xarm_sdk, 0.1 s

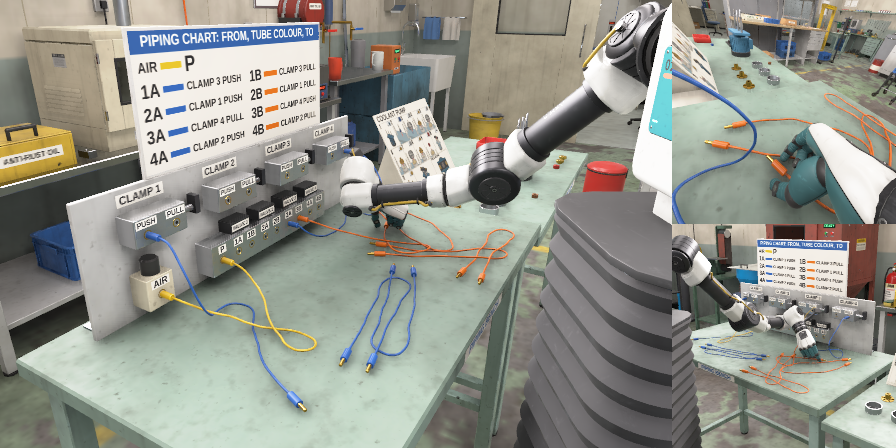R 356 -613 15, 9 -46 -88, -98 -18 -1, 16, tips 15 25 124, 15 68 125, 7 44 75, -10 40 66, -21 39 60. Base. Camera 486 638 528, 0 -92 -38, -100 0 1
arm.set_servo_cartesian([356.1, -612.8, 14.7, -179.7, -28.0, -80.0])
arm.set_gripper_position(140)
arm.move_thumb(15.2, 25.0, 124.2)
arm.move_index(15.3, 67.7, 125.2)
arm.move_middle(6.5, 43.8, 74.7)
arm.move_ring(-9.9, 40.0, 65.9)
arm.move_little(-21.3, 38.9, 59.5)
base.move(0.0, 0.0, 0.0)

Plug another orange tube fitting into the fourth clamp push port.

arm.set_servo_cartesian([355.0, -613.1, 12.6, -180.0, -27.9, -80.0])
arm.set_gripper_position(93)
arm.move_thumb(15.2, 28.7, 124.2)
arm.move_index(15.3, 64.3, 125.1)
arm.move_middle(5.7, 43.1, 73.9)
arm.move_ring(-9.9, 40.1, 65.4)
arm.move_little(-20.8, 38.7, 59.2)
base.move(0.1, -0.1, 0.0)
